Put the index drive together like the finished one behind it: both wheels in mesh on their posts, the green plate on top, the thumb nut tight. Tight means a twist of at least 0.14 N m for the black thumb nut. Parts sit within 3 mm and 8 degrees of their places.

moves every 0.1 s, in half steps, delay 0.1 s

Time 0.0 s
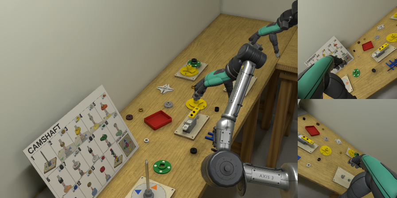C535 R610692605500600500417500555096t515488623i521606624m504606625r487607622l472604602e708676579 L546681506500600500583500445096t515512623i521394624m504394625r487393622l472396602e539681429

hold
B502500500
B507500500
B515500500
B523500500
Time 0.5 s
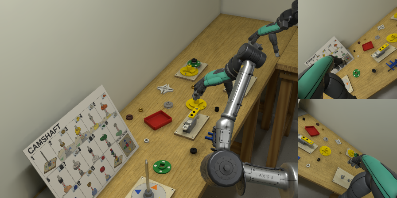C535 R608692606500600500417499555096t515488623i521606624m504606625r487607622l472604602e706676581 L545680507500600500583500445096t515512623i521394624m504394625r487393622l472396602e536681430

B529500500
B534500501
B537500501
B539500500
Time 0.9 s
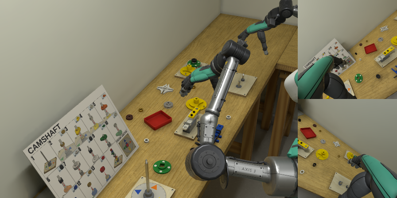C535 R596692614500600500417500555096t515488623i521606624m504606625r487607622l472604602e694676588 L533681515500600500584500445096t515512623i521394624m504394625r487393622l472396602e526681437

R500500500 L500500500 B539500500
B539500500
B536500501
B531500500
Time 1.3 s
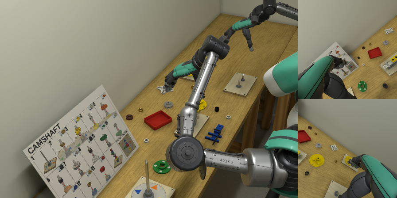C535 R583692622500600500417500555096t515488623i521606624m504606625r487607622l472604602e682676597 L520681524500600500584500445096t515512623i521394624m504394625r487393622l472396602e513681446

B524500500
B518500500
B510500500
hold
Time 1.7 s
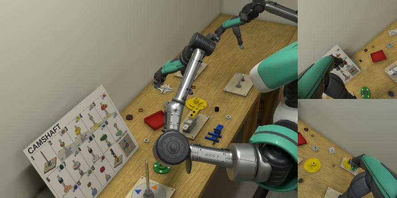C535 R577692627500600500417500555096t515488623i521606624m504606625r487607622l472604602e675676601 L513681528500600500584500445096t515512623i521394624m504394625r487393622l472396602e506681450

hold
hold
hold
hold
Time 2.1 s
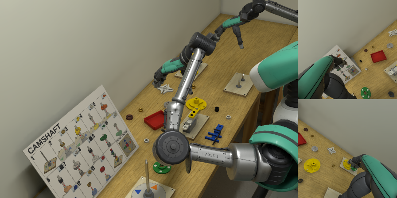C535 R577692626500600500417500555096t515488623i521606624m504606625r487607622l472604602e675676601 L514681527500600500584500445096t515512623i521394624m504394625r487393622l472396602e506681450

hold
Rr500499500
Ri501500500m501500500r500480501l501492504
Ri502500500m502500500r501448487l503463506
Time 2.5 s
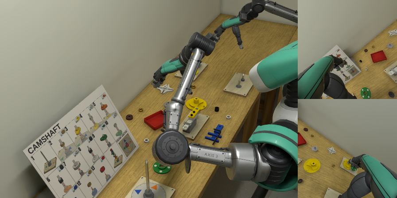C535 R577692626500600500417500555096t515488623i521606624m504606625r487601622l472603603e675676601 L514681528500600500584500445096t515512623i521394624m504394625r487393622l472396602e506681450

Ri502500500r502437457l507439486
Rr502458447l506447460
Rr502486461l505473456
Rr501499487l501496474
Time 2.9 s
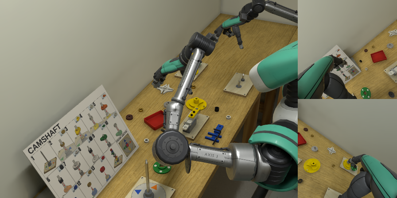C535 R577692626500600500417500555096t515488623i523606624m506606625r490540571l479538572e675676601 L514681528500600500584500445096t515512623i521394624m504394625r487393622l472396602e506681450

Rr500500498l500500491
R499500498t500502501i500494501m500497500r500500497l500501495
R492510497500496500500t500508501i500489501m500492500
R484520493500490500500t500511501i501486501m500488500
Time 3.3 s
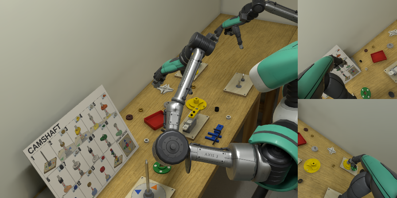C535 R577693626500600500416500554095t515491624i523599625m506603625r490540567l479539561e675676601 L514681528500600500584500445096t515512623i521394624m504394625r487393622l472396602e506681450

R474534489500484500500t500512501i501488500m500488500l500500499
R466542486500480500500t500512500i500489500m500488500
R456556481500474500500t500512500i500489500m500488500
R448566478500470500500t500512500i500495500m501489500
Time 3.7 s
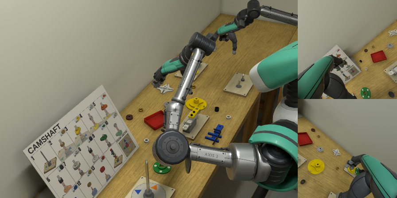C535 R570701623500600500409500542064t515506624i524584626m506587625r490540566l479539560e673675602 L514681528500600500584500445096t515512623i521394624m504394625r487393622l472396602e506681450

R445574475501468502500t500505500i500496500m501495500
R444574473501466502500t500504500m500496500
R446572472499466503500t500503500i500497500
R446570472499468503500t501515498i499492499m500492498r500501498l500500498
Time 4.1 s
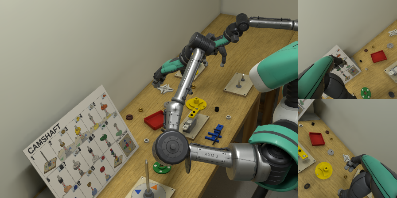C535 R559716618501600500402501520051t515513624i524580626m506580625r490540566l479539560e666671603 L514681528500600500584500445096t515512623i521394624m504394625r487393622l472396602e506681450

R445570475499468503500t500501500i500498500m500499500r500501500l501500500
R445570477501468502500i500502500
R451564481501470502500r500500501l500500501
R457552485501476502500
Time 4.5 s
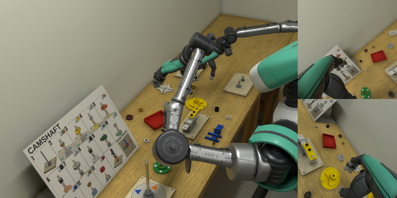C535 R548730613501600500400501499048t515515624i524579625m506579625r490540566l479539560e655668606 L514681528500600500584500445096t515512623i521394624m504394625r487393622l472396602e506681450

R467540487499482503500
R476528488499486503500
R489514494
hold
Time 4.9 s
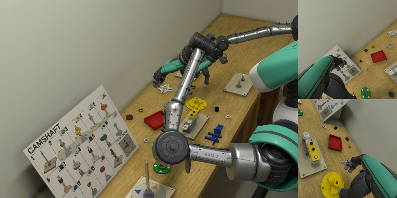C535 R543737611500600500401500488050t515514624i524579625m506579625r490540566l478539560e648669608 L514681528500600500584500445096t515512623i521394624m504394625r487393622l472396602e506681450

hold
hold
hold
R500504500
R499510503
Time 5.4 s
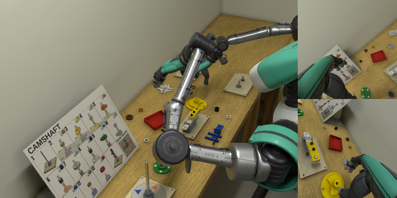C535 R543736611500600500401500488050t515514624i524579625m506579625r490540566l478539560e648669608 L514681528500600500584500445096t515512623i521394624m504394625r487393622l472396602e506681450

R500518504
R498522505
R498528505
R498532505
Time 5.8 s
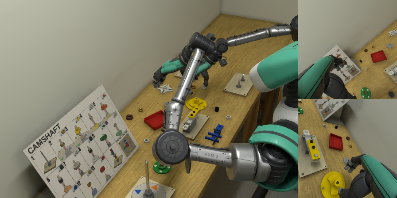C535 R543740612500600500401500488050t515514624i524579625m506579625r490540566l478539560e647670608 L514681528500600500584500445096t515512623i521394624m504394625r487393622l472396602e506681450

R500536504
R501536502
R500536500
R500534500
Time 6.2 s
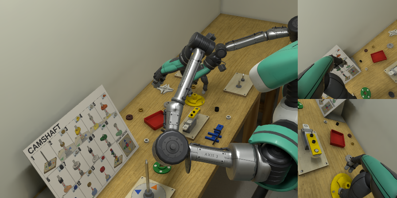C535 R543748613500600500401500488050t515514624i524579625m506579625r490540566l478539560e645672609 L514681528500600500584500445096t515512623i521394624m504394625r487393622l472396602e506681450

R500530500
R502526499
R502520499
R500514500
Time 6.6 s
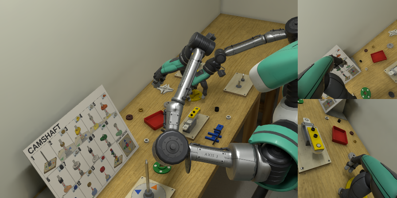C535 R543754613500600500401500488050t515514624i524579625m506579625r490540566l478539560e644674610 L514681528500600500584500445096t515512623i521394624m504394625r487393622l472396602e506681450

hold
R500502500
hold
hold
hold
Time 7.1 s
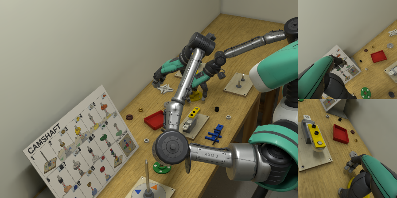C535 R543755613500600500401500489050t515514624i524579625m506579625r490540566l478539560e643674610 L514681528500600500584500445096t515512623i521394624m504394625r487393622l472396602e506681450

R500490500
R500482500
R499472498502500499500
R500468500
R501468502
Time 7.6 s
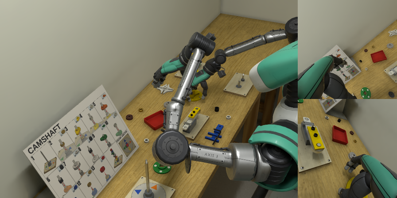C535 R542751613500600500401500489050t515514624i524579625m506579625r490540566l478539560e644672609 L514681528500600500584500445096t515512623i521394624m504394625r487393622l472396602e506681450

R499474509
R498480527499500498500
R496486543
R495492552
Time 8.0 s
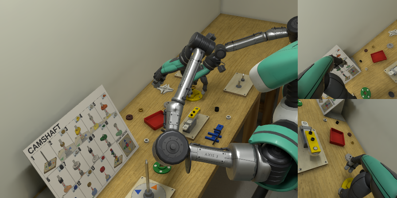C535 R542746616501600500401501489050t515514624i524579625m506579625r490540566l478539560e644673609 L514681528500600500584500445096t515512623i521394624m504394625r487393622l472396602e506681450

R494498554
R494506554
R495512552
R496518538
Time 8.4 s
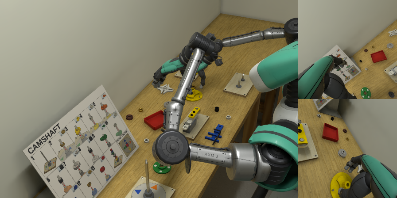C535 R541747627501600500401501488050t515514624i524579625m506579625r490540566l478539560e641676611 L514681528500600500584500445096t515512623i521394624m504394625r487393622l472396602e506681450

R497520525
R499526509
R501528502
R502526499
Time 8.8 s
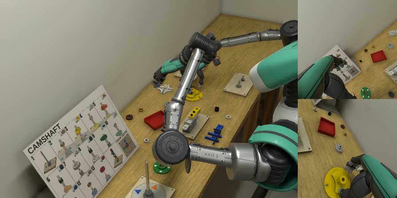C535 R540751632501600500401501489050t515514624i524579625m506579625r490540566l478539560e639678611 L514681528500600500584500445096t515512623i521394624m504394625r487393622l472396602e506681450

R500520500
R500510500
hold
R500500500
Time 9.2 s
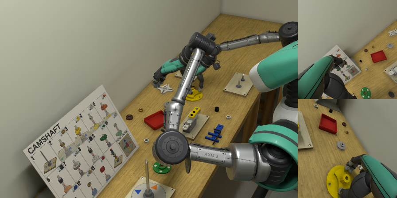C535 R541755632501600500401501489050t515514624i524579625m506579625r490540566l478539560e639679611 L514681528500600500584500445096t515512623i521394624m504394625r487393622l472396602e506681450

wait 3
Rt500506500i500495500m500495500
hold
Rt500506500i500495500m500495500
Rt500505500i500495500m500495500
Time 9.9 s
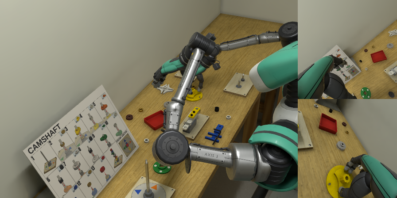C535 R540755632501600500401501489041t515519625i524575625m506575625r490540566l478539560e639679612 L514681528500600500584500445096t515512623i521394624m504394625r487393622l472396602e506681450

Rt500504500i500495500m500495500
Rt500504500i500495500m500495500
Rt500504500i500495500m500495500
Rt500505500i500495500m500495500
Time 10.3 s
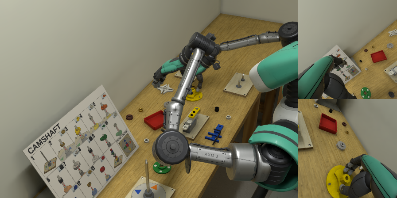C535 R540755632501600500401501489030t515524625i524569625m506569625r490540566l478539560e639679612 L514681528500600500584500445096t515512623i521394624m504394625r487393622l472396602e506681450

Rt500505500i500495500m500495500
Rt500505500i500495500m500495500
Rt500505500i500495500m500495500
Rt499500500i500495500m500499500
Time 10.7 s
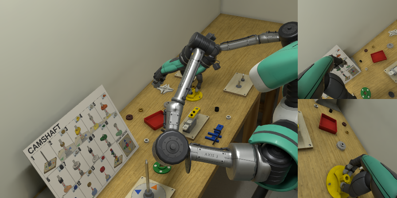C535 R540755632501600500401501489019t515529625i524563626m506563626r490540566l478539560e639679611 L514681528500600500584500445096t515512623i521394624m504394625r487393622l472396602e506681450

Rt500502499i500499499m500498499
Rt501514496i499495498m500494497r500500499l501500499
Rt502526491i498491496m499489495r500500497l501500497
Rt502524492i498490497
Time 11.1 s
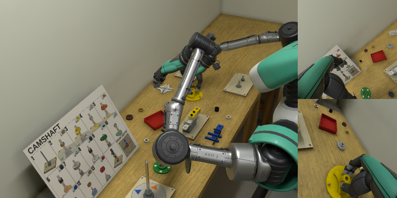C535 R540755632501600500401501489016t516530624i524561625m506562625r490540566l479539559e639679612 L514681528500600500584500445096t515512623i521394624m504394625r487393622l472396602e506681450

Rt502522492r500500497l501500497
Rr500500497l501500497
Ri499489496m500489495
R500498500r500500497l500500498
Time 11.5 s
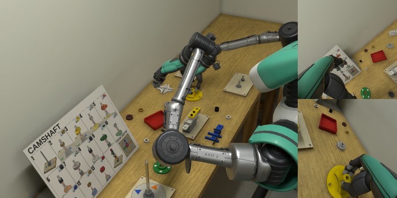C535 R540755632501600500401501489015t515532624i523561625m505562625r490540561l480539555e639680612 L514681528500600500584500445096t515512623i521394624m504394625r487393622l472396602e506681450

R500490500t502520493r500500497l500500498
R500480500
R500470500r499501498l500501498
R503460501500502500500
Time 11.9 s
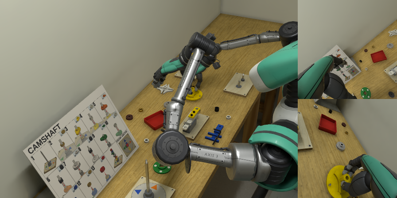C535 R540753632501600500401501489014t515532624i524561625m505562625r491540558l479539553e639678611 L514681528500600500584500445096t515512623i521394624m504394625r487393622l472396602e506681450

R512450502500512500500
R523446504500522500500r500501499l500501499
R535450507500528500500t502522492m500488495
R545460510500528500500t502525490i497488495m500487494r500501499l500501499
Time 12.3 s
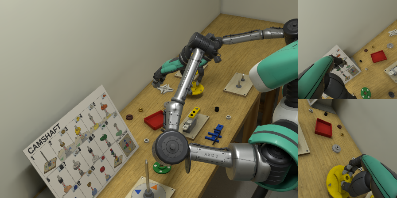C535 R543743633500600500400500499014t515532624i524561625m505562625r490541557l479541552e646674610 L514681528500600500584500445096t515512623i521394624m504394625r487393622l472396602e506681450

R548476511500528500500t503528489i497486495m500486494r500501499e551486488
R547490509500530500500t503529487m500485493
R544496508499530498500t503529488r500501499
R543498506499530498500i497485494
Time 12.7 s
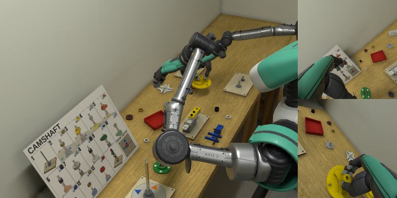C535 R553739635500600500402500519014t516532624i524561625m506562625r490542556l478541551e656672607 L514681528500600500584500445096t515512623i521394624m504394625r487393622l472396602e506681450

R542496509499530498500
R544498508500530500500
R544498508500532500500
R544500508499532498500
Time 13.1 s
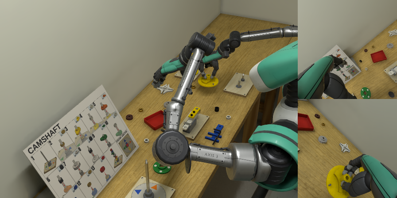C535 R561739636500600500408500540014t515532624i524561625m506562625r490543556l478541551e665675605 L514681528500600500584500445096t515512623i521394624m504394625r487393622l472396602e506681450

R544498508501530497500e537518490
R544500508501530497500
R546500507500530500500e533506485
R547500509499530498500
